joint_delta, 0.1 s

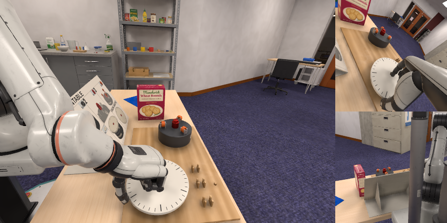R joints 41 22 112 39 55 -125, 543 -233 798, 2 2 -100, 86 51 3, 56, tips 22 13 176, 21 120 178, 9 62 97, -14 59 85, -31 57 78. Torso joints 405. Base. Camera 561 -543 1208, 13 89 -45, 99 -12 5

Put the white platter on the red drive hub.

R500500500500500501505t500496500i500504500m500499506r500497505l500500501 B500500500
